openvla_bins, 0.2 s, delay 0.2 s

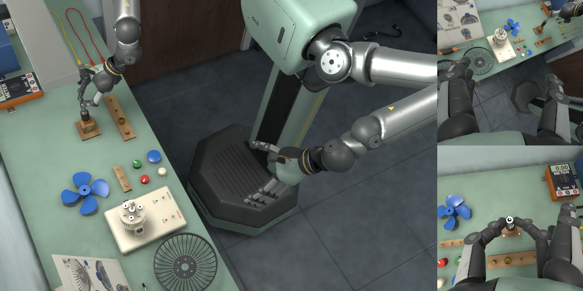R -430 -147 1520, -70 56 44, -41 -82 39, 9, tips 0 -15 145, 23 89 140, 0 12 146, -23 80 145. L 90 68 1198, -74 20 64, 5 -93 35, 126, tips 0 76 145, 23 -74 147, 0 -74 147, -23 -74 147. Base. Camera 2250, 11 -51 -86

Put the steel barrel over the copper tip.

128 130 131 128 128 128 0 128 128 128 128 128 128 128 128 128 128 128 128 128 128 128 128 128 128 255 128 128 128 128 128 128 128 128 128 128 128 128 128 128 128
